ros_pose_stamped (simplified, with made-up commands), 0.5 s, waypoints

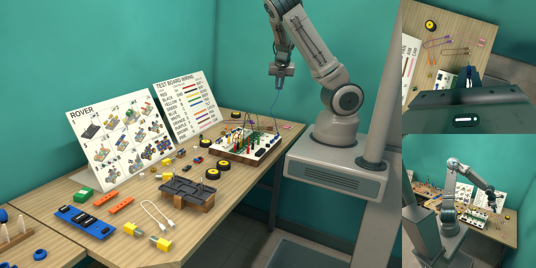R 372 -292 257, 13 -36 -92, -93 -36 1, 10. Base. Camera -73 1168 609, 47 -80 -38, -85 -52 2
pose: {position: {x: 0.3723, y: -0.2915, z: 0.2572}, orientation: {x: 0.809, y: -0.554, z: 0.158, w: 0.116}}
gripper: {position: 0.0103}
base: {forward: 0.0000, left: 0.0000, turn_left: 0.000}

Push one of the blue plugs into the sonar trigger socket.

pose: {position: {x: 0.3809, y: -0.2751, z: 0.3242}, orientation: {x: 0.947, y: -0.295, z: 0.122, w: 0.042}}
gripper: {position: 0.0000}
